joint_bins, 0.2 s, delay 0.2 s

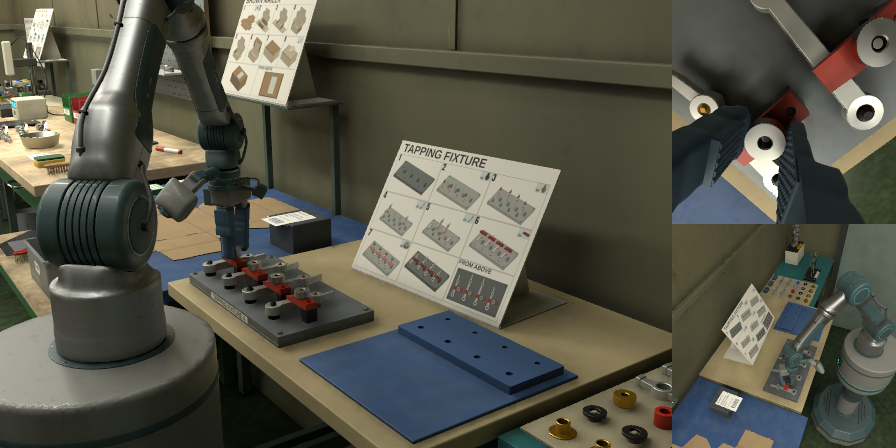R joints -40 33 111 -1 36 -74, 422 324 69, 1 -1 -100, -91 -42 0, 26. Torso joints 225. Base. Camera -344 -984 560, 60 75 -28, 78 -63 -3

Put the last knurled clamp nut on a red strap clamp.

127 129 125 128 128 214 0 128 128 128 128
